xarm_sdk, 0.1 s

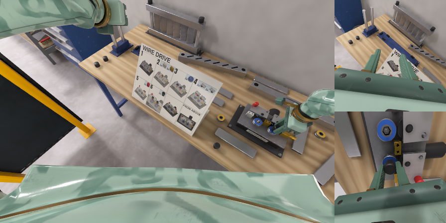R 354 -482 102, 0 -1 -100, 89 -46 0, 26. L 564 179 430, 82 0 -57, 0 -100 0, 46. Base. Camera 103 2 660, 50 2 -87, 3 -100 0
right.set_servo_cartesian([353.7, -482.3, 101.8, 179.8, 0.4, 62.6])
right.set_gripper_position(204)
left.set_servo_cartesian([564.4, 179.5, 429.6, -179.7, -55.1, -0.2])
left.set_gripper_position(353)
base.move(0.0, 0.0, 0.0)

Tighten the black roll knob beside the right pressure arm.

right.set_servo_cartesian([352.9, -480.4, 102.4, 179.8, 0.4, 52.8])
right.set_gripper_position(4)
left.set_servo_cartesian([564.3, 179.9, 429.5, -179.7, -55.1, -0.2])
base.move(0.0, -0.1, 0.0)
